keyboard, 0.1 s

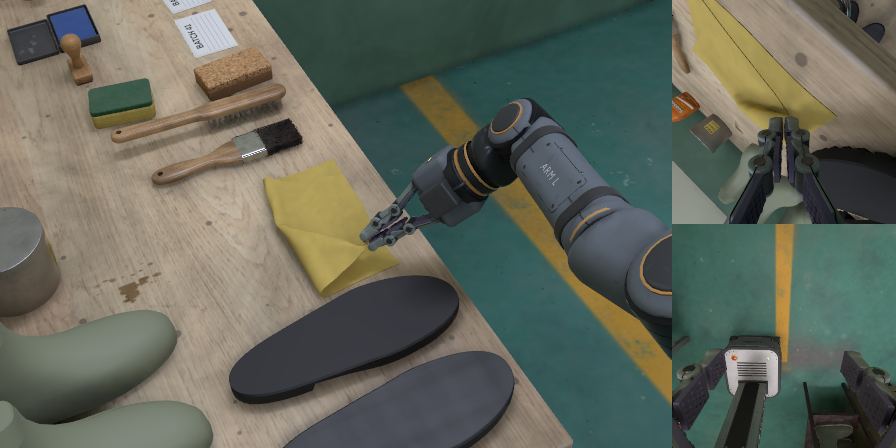R 630 679 1195, 0 100 0, 91 0 42, 106. L 9 750 671, -72 69 4, 58 63 -52, 2. Camera 1694, -4 74 68, 100 6 0

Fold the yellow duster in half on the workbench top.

L> d4 f5 s1 i1 x2
